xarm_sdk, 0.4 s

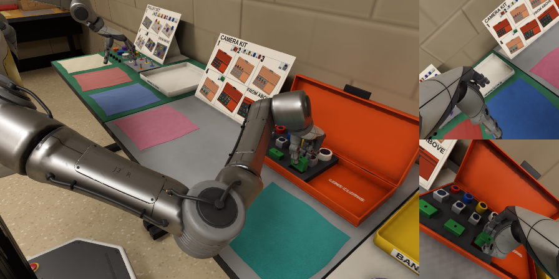R 754 -334 67, -1 0 -100, 100 8 -1, 17, tips 16 34 134, 26 68 135, 7 67 136, -11 46 60. L 494 485 179, 0 0 -100, -100 0 0, 104, tips 9 10 133, 25 -112 135, 6 -113 135, -11 -113 131. Base. Camera 174 -764 585, 44 71 -56, 85 -53 0
right.set_servo_cartesian([754.1, -334.0, 67.2, -179.4, -0.3, 94.7])
right.set_gripper_position(142)
right.move_thumb(15.8, 33.8, 134.3)
right.move_index(25.7, 68.0, 135.1)
right.move_middle(7.1, 66.7, 135.8)
right.move_ring(-10.6, 46.5, 60.4)
left.set_servo_cartesian([493.8, 484.6, 179.2, 179.9, 0.0, -90.1])
left.set_gripper_position(850)
left.move_thumb(8.8, 9.9, 133.1)
left.move_index(24.9, -112.5, 134.8)
left.move_middle(6.5, -112.6, 135.3)
left.move_ring(-11.4, -113.3, 131.3)
base.move(0.0, 0.0, 0.0)

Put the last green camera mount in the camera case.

right.set_servo_cartesian([753.9, -334.0, 62.4, -179.7, -0.1, 94.8])
right.set_gripper_position(24)
right.move_thumb(14.8, 47.8, 130.3)
right.move_index(24.4, 62.4, 133.0)
right.move_middle(6.1, 58.5, 132.4)
right.move_ring(-10.6, 45.8, 60.8)
left.set_servo_cartesian([493.6, 484.5, 179.3, 179.9, 0.0, -90.0])
base.move(0.1, -0.3, 0.0)
